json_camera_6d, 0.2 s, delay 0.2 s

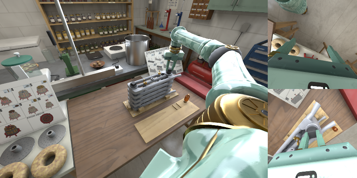R 247 -141 714, -1 76 65, 100 4 -3, 25. L -435 363 21, 1 76 65, -69 47 -55, 110. Base. Head -46 40. Camera 580, 0 -76 -65
{"right": {"position": [0.247, -0.141, 0.714], "rotation": [0.053, -0.644, 0.763, 0.999, 0.044, -0.032], "gripper": 0.025}, "left": {"position": [-0.435, 0.363, 0.021], "rotation": [0.726, 0.442, -0.527, -0.688, 0.475, -0.549], "gripper": 0.110}, "base": [0.000, 0.000, 0.000], "head": [-0.804, 0.704]}

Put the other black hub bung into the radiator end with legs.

{"right": {"position": [0.247, -0.135, 0.718], "rotation": [0.528, -0.548, 0.649, 0.849, 0.346, -0.399], "gripper": 0.000}, "left": {"position": [-0.435, 0.364, 0.020], "rotation": [0.726, 0.442, -0.527, -0.688, 0.475, -0.549], "gripper": 0.110}, "base": [0.000, 0.000, 0.000], "head": [-0.804, 0.704]}
